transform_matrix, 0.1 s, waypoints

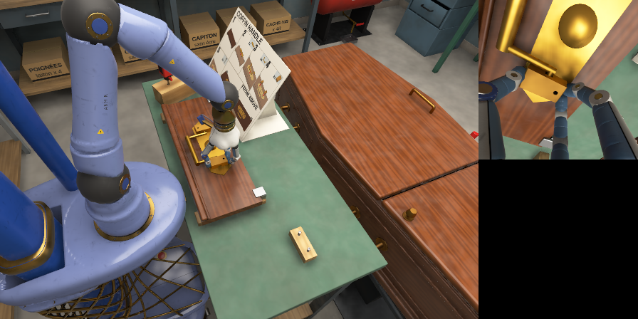R 383 79 62, 0 0 -100, 100 0 0, 39, tips 0 -55 148, 9 10 147, -8 10 147. Base. Camera 187 -467 809, 25 56 -79, 92 -38 2
matrix: 0.005 1.000 -0.002 0.383 1.000 -0.005 -0.003 0.079 -0.003 -0.002 -1.000 0.062; gripper: 0.039; thumb: 0.000 -0.055 0.148; index: 0.009 0.010 0.147; middle: -0.008 0.010 0.147
base: 0.000 0.000 0.000

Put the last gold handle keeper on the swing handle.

matrix: 0.005 1.000 -0.003 0.383 1.000 -0.005 -0.003 0.079 -0.003 -0.003 -1.000 0.063; gripper: 0.063; thumb: 0.000 -0.078 0.144; index: 0.017 0.015 0.146; middle: -0.017 0.015 0.146
base: 0.001 0.001 0.000
